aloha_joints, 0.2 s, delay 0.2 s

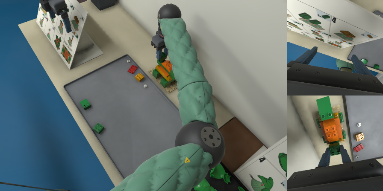R joints 79 8 -82 63 -103 90 -27, 937 103 893, 0 0 -100, -99 16 0, 30. L joints 67 73 -63 114 85 -97 40, 671 465 996, 0 0 -100, 0 -100 0, 110. Torso joints 665. Camera 383 -284 1594, 41 35 -84, 71 -70 5
[1.173, 1.269, -1.107, 1.994, 1.491, -1.688, 0.692, 1.00, 1.379, 0.143, -1.438, 1.094, -1.792, 1.566, -0.469, 0.28, 0.665]

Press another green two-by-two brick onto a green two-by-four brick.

[1.173, 1.269, -1.107, 1.994, 1.491, -1.689, 0.692, 1.00, 1.376, 0.153, -1.439, 1.107, -1.792, 1.566, -0.475, 0.19, 0.665]
